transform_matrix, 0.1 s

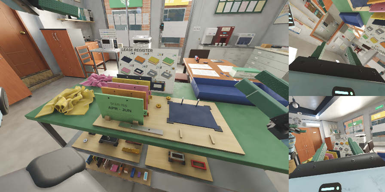R 497 -52 291, 48 80 36, 85 -53 3, 69. L 374 326 430, 67 -70 -23, 58 69 -43, 67. Base. Head 32 35. Camera 226 46 378, 70 43 -57, 53 -85 0
right matrix: -0.219 0.848 0.482 0.497 -0.292 -0.529 0.797 -0.052 0.931 0.034 0.363 0.291; gripper: 0.069
left matrix: -0.460 0.578 0.674 0.374 -0.156 0.694 -0.703 0.326 -0.874 -0.429 -0.229 0.430; gripper: 0.067
base: 0.000 0.000 0.000
head: 0.555 0.611

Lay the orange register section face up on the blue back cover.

right matrix: -0.239 0.843 0.481 0.505 -0.412 -0.537 0.736 -0.036 0.879 -0.022 0.476 0.280; gripper: 0.061
left matrix: -0.632 0.519 0.575 0.380 -0.173 0.629 -0.758 0.308 -0.755 -0.579 -0.308 0.426; gripper: 0.058
